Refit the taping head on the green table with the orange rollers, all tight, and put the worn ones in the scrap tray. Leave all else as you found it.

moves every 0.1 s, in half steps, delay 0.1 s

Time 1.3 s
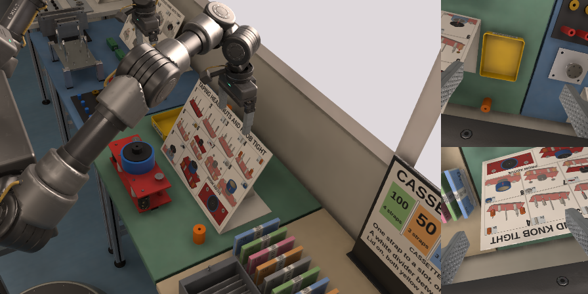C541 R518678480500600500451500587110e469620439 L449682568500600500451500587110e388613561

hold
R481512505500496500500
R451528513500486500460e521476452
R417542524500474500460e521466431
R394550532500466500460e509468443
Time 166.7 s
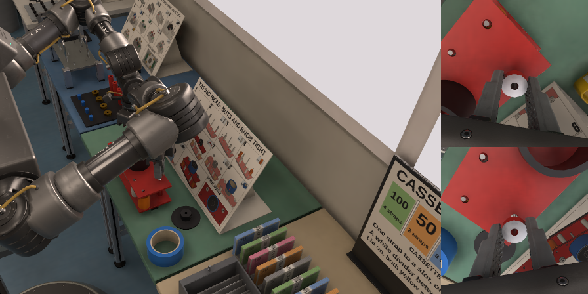C541 R466738487500600499514501599026e484640435 L442740528500600500547500588026e405644568

R500506500
R500510500 L500504500
R500512500 L500506500
R498512499 L500508500
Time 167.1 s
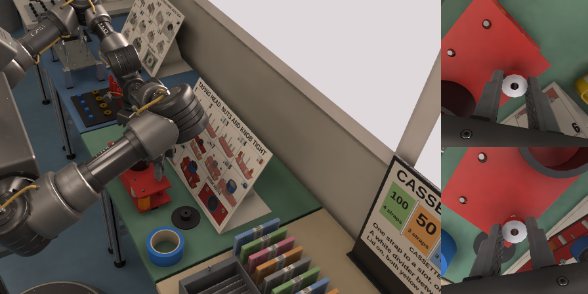C541 R466739487500600499514501599026e485641435 L442740528500600500547500588026e405644569

R500500500 L500498500
hold
hold
hold
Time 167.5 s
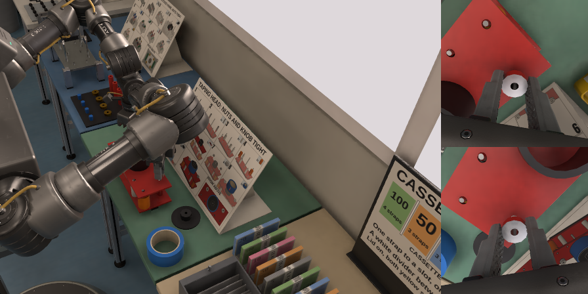C541 R466739487500600499514501599026e485641435 L442740528500600500547500588026e405644569

hold
hold
R498496499
R498492499
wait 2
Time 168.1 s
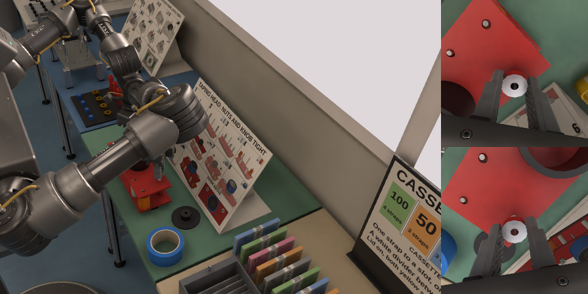C541 R466738487500600499514501599026e485640435 L442740528500600500547500588026e405644569

R500498500
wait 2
R500500500503500499500
R501504498 L500500500
R499508497 L500502500
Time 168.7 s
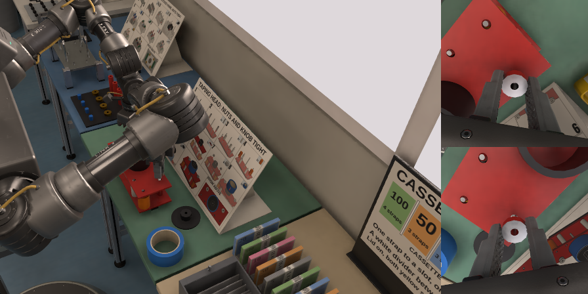C541 R466738487500600501514499599026e485640434 L442740528500600500547500588026e405644569

R501510498 L500504500
R500512500 L500506500
R500514500 L500508500
R500500500 L500500500
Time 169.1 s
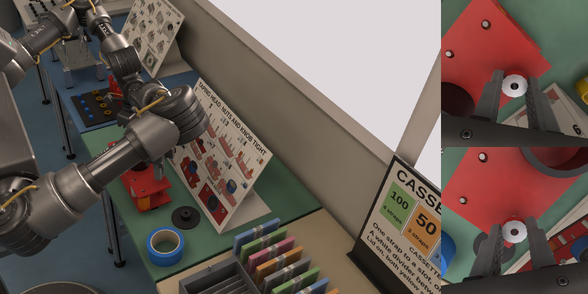C541 R466739486500600501514499599026e485641434 L442741528500600500547500588026e406645569

hold
hold
hold
hold
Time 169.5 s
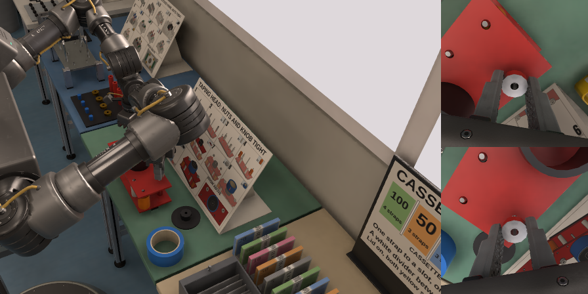C541 R466739486500600501514499599026e485641434 L442741528500600500547500588026e405645569

hold
hold
R500502500
R500504500
hold
hold
R500506500
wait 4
R501506498
R498506499
hold
R497506501
R499506502
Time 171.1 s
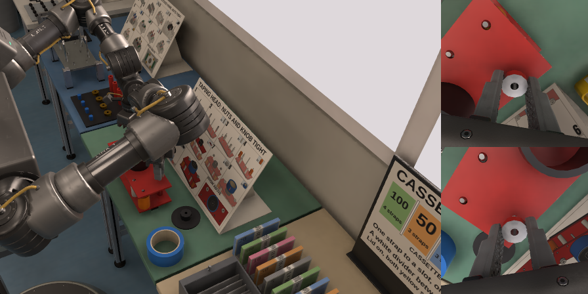C541 R466739486500600501514499599026e485641434 L442741528500600500547500588026e405645569

hold
hold
R501504503
R502506504
R503506502
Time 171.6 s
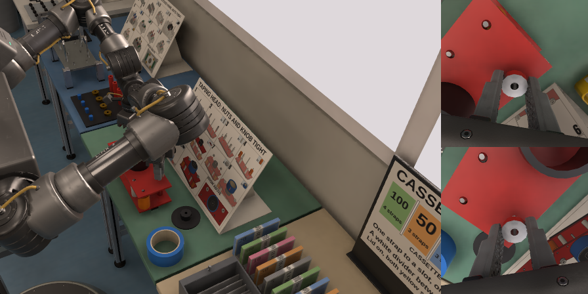C541 R466739487500600500513500599026e485641435 L442741528500600500547500588026e405645569

R504504498
R503504499
R503506499
hold
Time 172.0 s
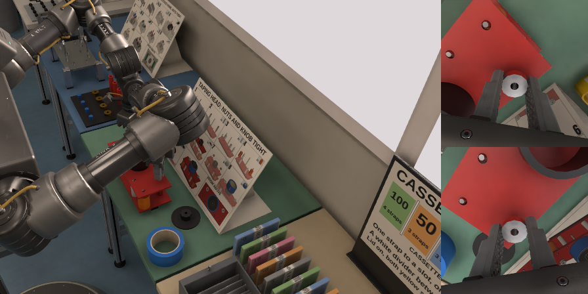C541 R466739487500600501513499599026e485641434 L442741528500600500547500588026e405645569

R501508498
hold
R501504498
R501504498
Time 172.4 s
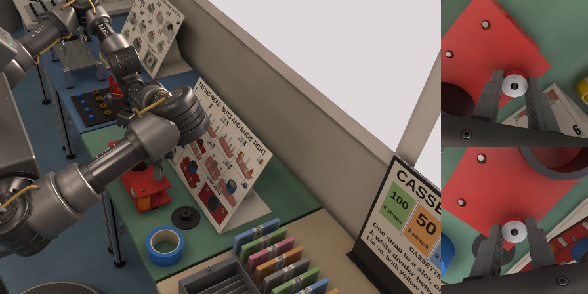C541 R466740487500600501514499599026e485642435 L442741528500600500547500588026e405645569

R500506500
R500506500499500502500
hold
R500504500
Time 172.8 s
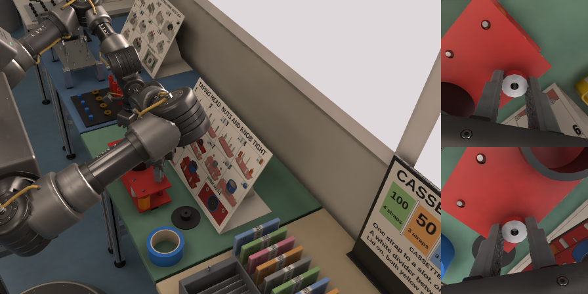C541 R466741487499600500514500599026e486643435 L442741528500600500547500588026e405645569

R500506500
R500506500
R500508500
hold
R500510500
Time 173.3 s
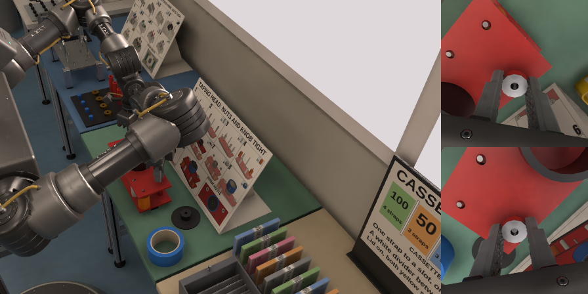C541 R466741487499600500514500599026e486643435 L442741528500600500547500588026e405645569

R500508500499500502500
hold
R500506500
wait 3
R500500500500500500500
hold
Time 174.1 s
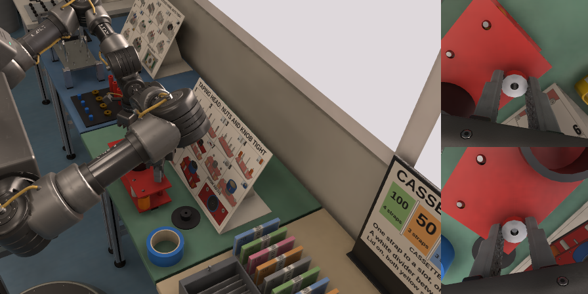C541 R466741487499600500514500599026e486643435 L442741528500600500547500588026e405645569

hold
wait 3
L500502500
L500504500
L500510500
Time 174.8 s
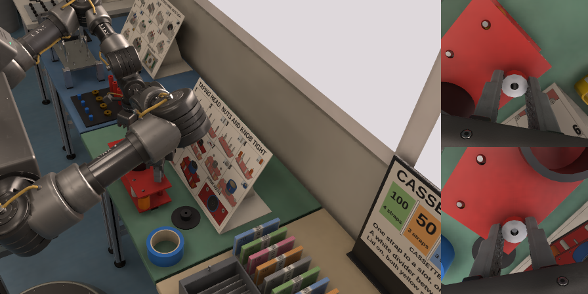C541 R466741487499600500514500599026e486643435 L442741528500600500547500588026e405645569

L500510500
hold
hold
R500500500498548499500 L500502500500548500500
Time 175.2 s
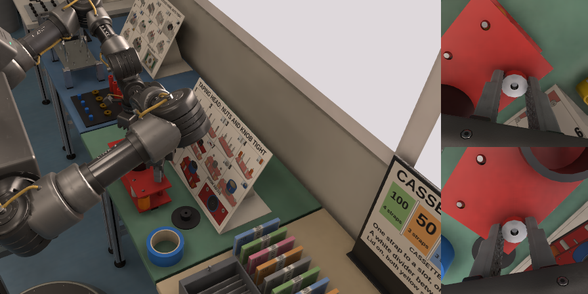C541 R466741487499600500513500599026e486643435 L442742528500600500547500588026e406646569

R500500500497596501500 L500502500500594500500
R500502500497628501500 L500502500500626500500e501488494
R500502500497630501500 L500502500500628500500
R500502500497632501500 L500502500500632500500
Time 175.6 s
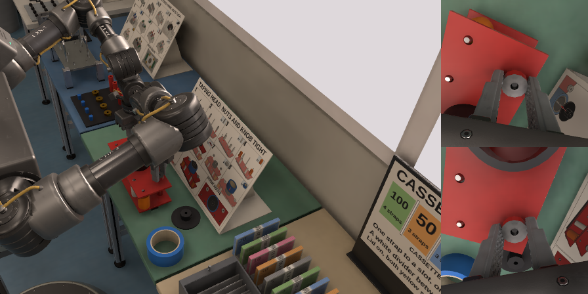C541 R466741487499600500575500566026e488647435 L442742528500600500593500538026e406644568

R502502501497632501500 L500502500500630500500e501488494
R500502500497630501500e508518498 L500502500500630500500
R500502500499630502500e501500498 L500502500500628500500
R500502500499632502500 L500502500500630500500
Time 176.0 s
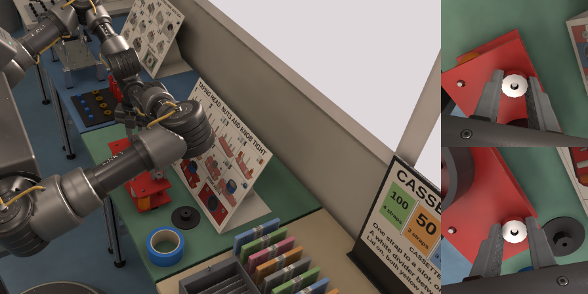C541 R466741487499600500600501497026e489650434 L442742528500600500593500464026e406642567

R500502500499632502500e501502498 L500502500500630500500
R500502500499630502500e501500498 L500502500499630502500
R500504500497630501500 L500502500499630502500
R500504500497630501500e500502500 L500502500499630502500e502486492
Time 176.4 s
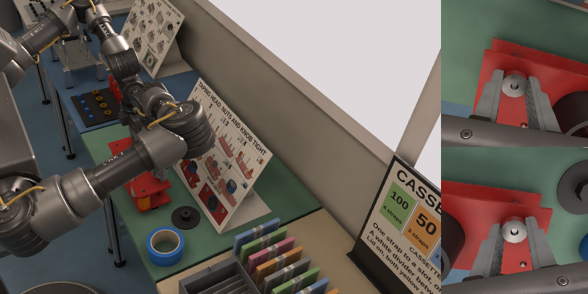C541 R466742487499600500553501415026e489650434 L442742528500600500524500403026e406640566

R500504500497632501500e499500502 L500502500500630500500
R500504500497630501500 L500502500500628500500
R500504500497632501500e500500500 L500502500499630502500
R500504500497632501500e496494502 L500502500499630502500
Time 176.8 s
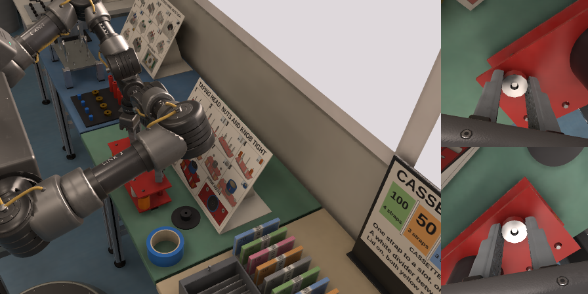C541 R466742487499600501470500405026e489651434 L442742528500600500442500418026e406638564

R500504500497630501500 L500502500500630500500
R500504500496632502500e500502500 L500502500500630500500e501506503
R500504500496630502500e499500502 L500502500499628502500
R500504500497632501500 L500502500499630502500
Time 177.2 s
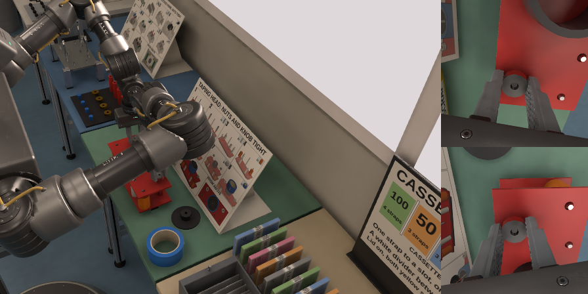C541 R466742487499600500413499452026e489650434 L442742528500600500402500479026e406638564

R500504500497630501500e499500502 L500502500500630500500
R500504500499632502500 L500502500500630500500
R500506500499624502515e503508499 L500502500500622500514
R502506501499588502510 L500502500499586502510
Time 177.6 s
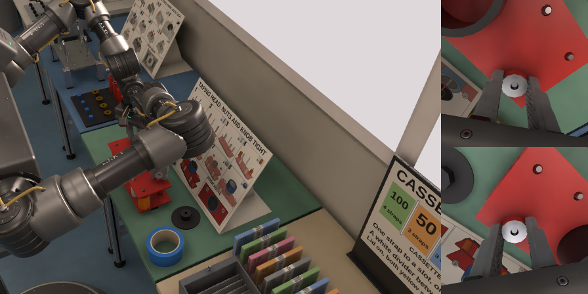C541 R466742487499600500410499544026e489651434 L442742528500600500426500568026e406636563

R500504500499534502500 L500502500500534500500
R500504500500462500500 L500502500500462500500
R500500500502406501500 L500500500500406500500
R500500500502374501500e491476504 L500500500502374501500e501508505
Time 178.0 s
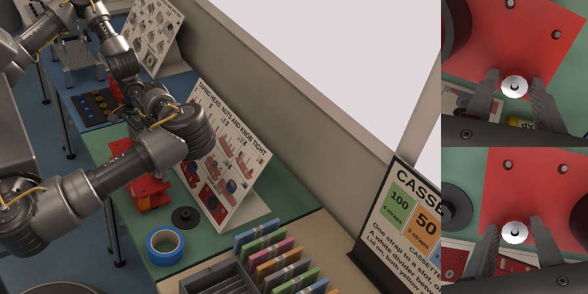C541 R466742487499600500406499534036e489651434 L442743528500600500420500560036e406637563

R500498500502366501500 L500498500500366500500
R500498500503364499500 L500498500500364500500
R498500499503364499500e488474505 L500500500500364500500e498510508
R499500502503362499500 L500500500502364501500
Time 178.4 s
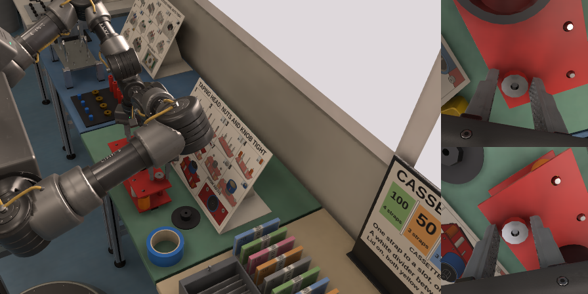C541 R466742487498600500409499459036e487646435 L442742528500600500401500486036e406639565

R500500500503364499500 L500500500502364501500
R501500498503364499500e486476504 L500500500501364498500
R499500497503366499500 L500500500501364498500e498510508
R500498500501366498500 L500500500500364500500
